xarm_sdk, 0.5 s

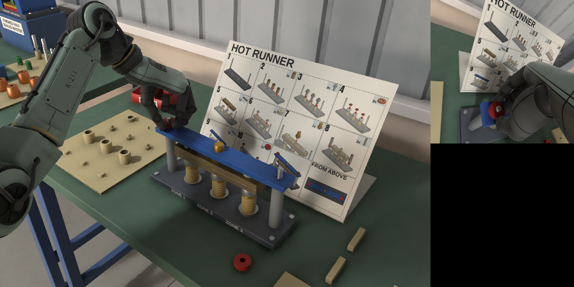R 388 344 158, 1 0 -100, 100 3 1, 15, tips 11 39 147, 31 78 150, 7 69 147, -13 52 68. Base. Camera 341 -407 597, 16 81 -56, 98 -20 -1
arm.set_servo_cartesian([388.0, 344.0, 157.7, 179.4, -0.2, 92.0])
arm.set_gripper_position(114)
arm.move_thumb(11.3, 39.3, 146.6)
arm.move_index(30.9, 78.4, 150.1)
arm.move_middle(7.4, 69.2, 146.6)
arm.move_ring(-13.3, 51.8, 67.6)
base.move(0.0, 0.0, 0.0)

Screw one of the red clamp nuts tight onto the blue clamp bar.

arm.set_servo_cartesian([387.6, 348.8, 159.9, 180.0, 0.2, 91.5])
arm.set_gripper_position(181)
arm.move_thumb(13.3, 34.1, 146.8)
arm.move_index(30.8, 83.8, 150.2)
arm.move_middle(7.2, 75.8, 146.9)
arm.move_ring(-13.3, 51.9, 67.7)
